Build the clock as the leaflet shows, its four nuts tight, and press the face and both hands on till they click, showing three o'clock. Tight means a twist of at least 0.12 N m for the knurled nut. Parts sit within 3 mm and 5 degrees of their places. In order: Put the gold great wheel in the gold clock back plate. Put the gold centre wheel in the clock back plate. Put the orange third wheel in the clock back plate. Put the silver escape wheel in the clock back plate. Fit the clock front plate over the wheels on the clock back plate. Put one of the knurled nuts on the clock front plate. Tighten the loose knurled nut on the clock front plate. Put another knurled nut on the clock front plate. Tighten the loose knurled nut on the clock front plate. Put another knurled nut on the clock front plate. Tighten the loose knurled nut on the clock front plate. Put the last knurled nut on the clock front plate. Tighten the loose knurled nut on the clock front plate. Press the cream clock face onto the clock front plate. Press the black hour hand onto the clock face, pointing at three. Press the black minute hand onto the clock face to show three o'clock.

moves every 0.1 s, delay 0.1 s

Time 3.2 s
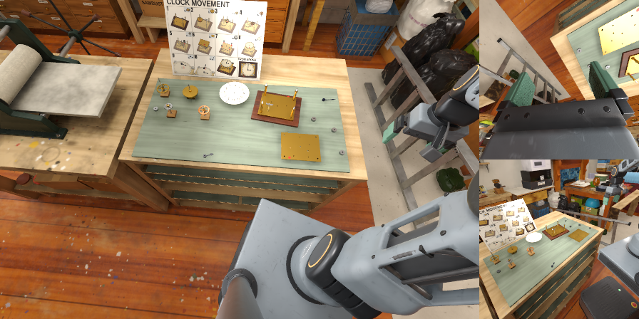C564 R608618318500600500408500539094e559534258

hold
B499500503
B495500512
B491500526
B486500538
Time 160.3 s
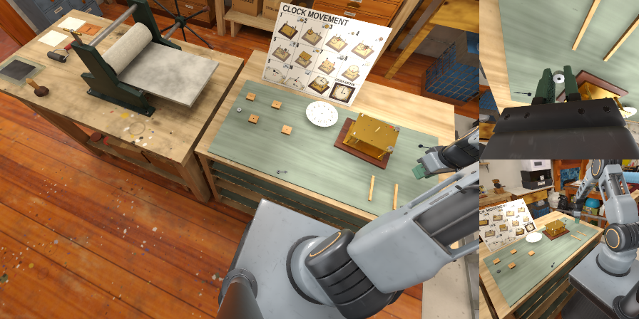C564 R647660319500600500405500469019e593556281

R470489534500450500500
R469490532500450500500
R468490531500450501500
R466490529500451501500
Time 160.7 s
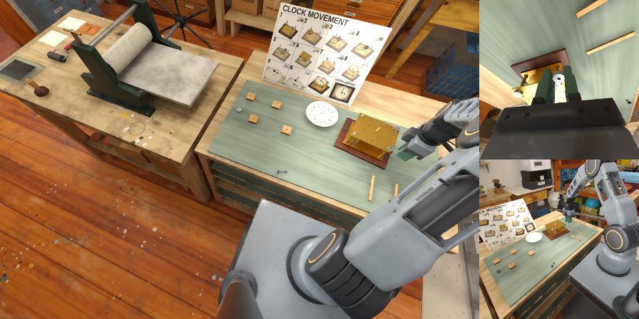C564 R633655334501600500454500411019e585554286

R465491528501451500500
R464493526501450500500
R464494525500451501500
R465497522500454501500
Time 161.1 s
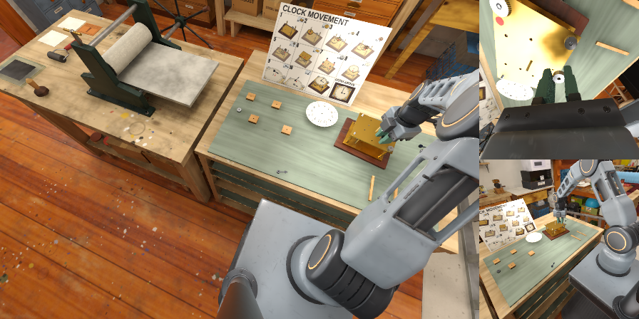C564 R618652346500600500528500404019e577552290

R469501518500459500500
R477507512500470500500
R486511508500482501500
R494508504500492501500
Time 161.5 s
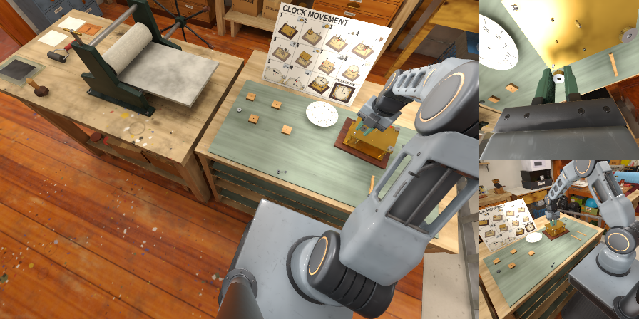C564 R606653353500600500573500432019e574553293

R498503501
hold
hold
R501506500
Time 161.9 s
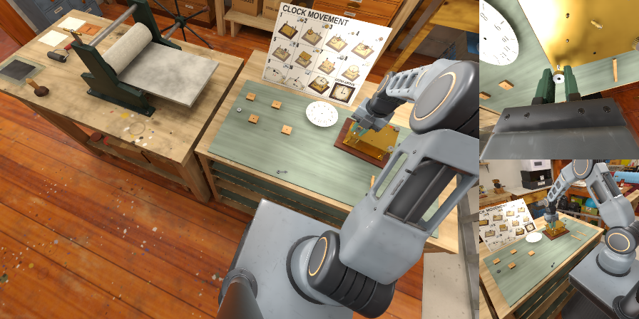C564 R604655354500600500576500435019e573554294

R501513501
R500513501
R500509501500504500500
R500505500500524499500
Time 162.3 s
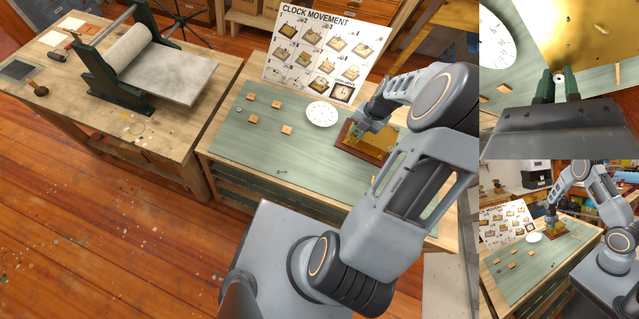C564 R605659354499600500576500435019e575556296

R500502500500547499500
R501501500500557500500
R501501500500558500500
R501501500500558499500
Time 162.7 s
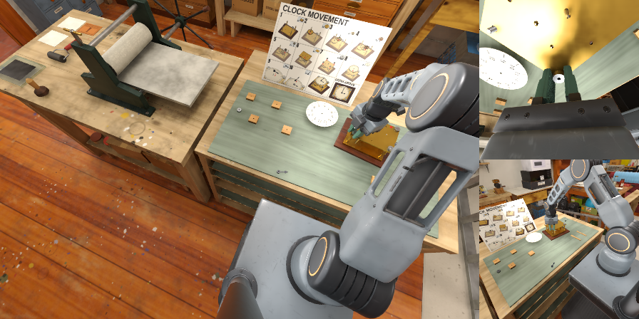C564 R605660354500600500516500401019e575556296

R501501500500559500500
R501501499500559500500
R501501499500559500500
R501501499500558500500
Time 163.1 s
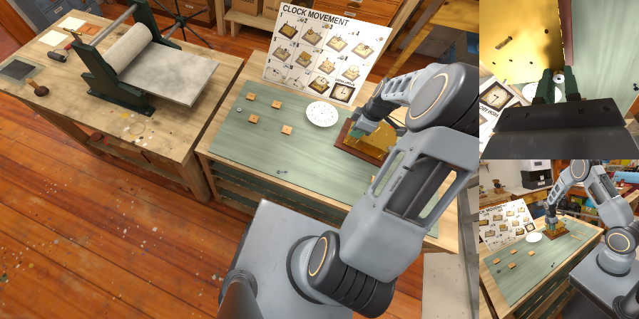C564 R605660355500600500433500426019e575556296

R501501499500558500500
R501501498500559500500
R501501498499559500500
R500501498499559500500
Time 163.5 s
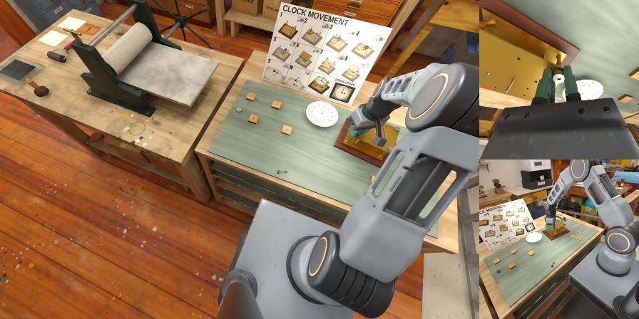C564 R605660355500600501400500506019e575556296

R500501498500559500500
R500501498500558500500
R500501498499558500500
R500501498499559500500
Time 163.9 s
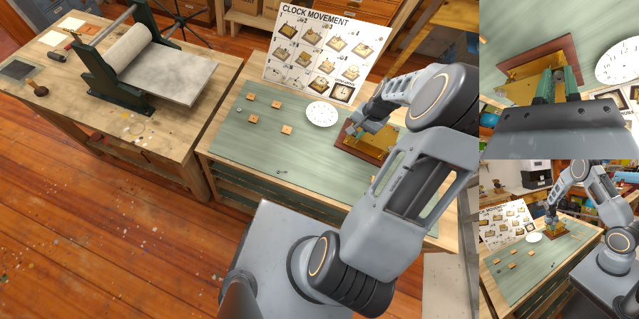C564 R605660355500600500443500582019e575556296

R499501498500559500500
R499501498500559500500
R499501499499559500500
R499501499500559500500
